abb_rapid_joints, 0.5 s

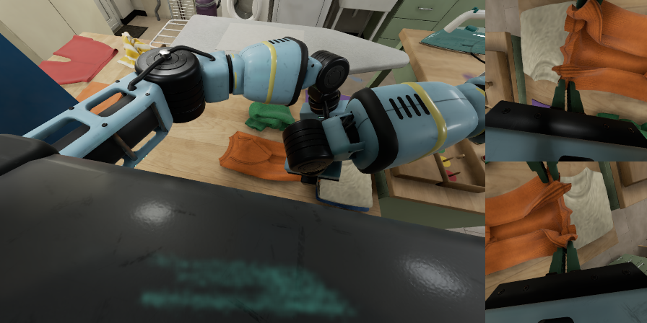R joints 121 22 -112 127 78 -99 113, 369 -151 907, 21 -42 -88, -16 -90 39, 5. L joints 108 -8 -93 60 103 -68 -127, 492 -173 908, -15 -38 -91, 16 90 -40, 6. Torso joints 431. Base. Head 11 63. Camera 162 13 1321, 45 9 -89, 20 -98 0
T_ROB_R: MoveAbsJ [120.8,21.8,-111.5,127.4,78.5,-98.7,112.9], vmax, fine, tool0;
T_ROB_R: g_MoveTo 4.9;
T_ROB_L: MoveAbsJ [107.6,-7.7,-93.2,59.8,103.1,-68.0,-127.3], vmax, fine, tool0;
T_ROB_L: g_MoveTo 6.1;
Set_torso [431.4];
Set_base [0.0,0.0,0.0];
Set_head [11.5,62.9];

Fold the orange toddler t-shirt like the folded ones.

T_ROB_R: MoveAbsJ [126.3,21.7,-114.4,130.2,81.7,-100.1,112.9], vmax, fine, tool0;
T_ROB_R: g_MoveTo 4.4;
T_ROB_L: MoveAbsJ [107.8,-9.0,-90.3,58.6,104.7,-67.3,-128.4], vmax, fine, tool0;
T_ROB_L: g_MoveTo 5.0;
Set_torso [429.5];
Set_base [-0.1,0.0,0.0];
Set_head [11.7,62.9];
